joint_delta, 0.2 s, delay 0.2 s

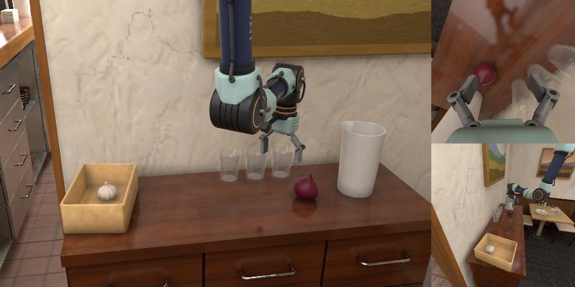R joints 50 1 95 1 -96 10, 225 -264 129, 0 1 -100, 87 50 1, 96. Torso joints 578. Base. Camera -746 340 649, 85 -35 -39, -38 -93 2

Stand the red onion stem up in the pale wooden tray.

R588568393493542412500 B500500500
